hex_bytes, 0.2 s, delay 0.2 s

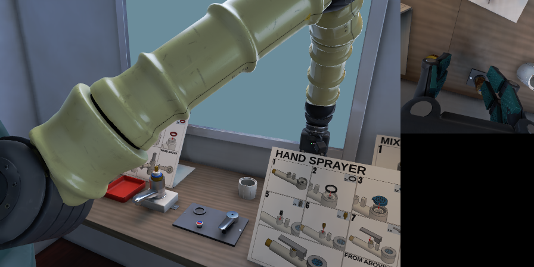R 354 434 820, -1 100 -1, -91 0 42, 66. Base. Camera 556, 0 34 94, 100 -1 0

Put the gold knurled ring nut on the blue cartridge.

78A6AE8EF806811811693800800800
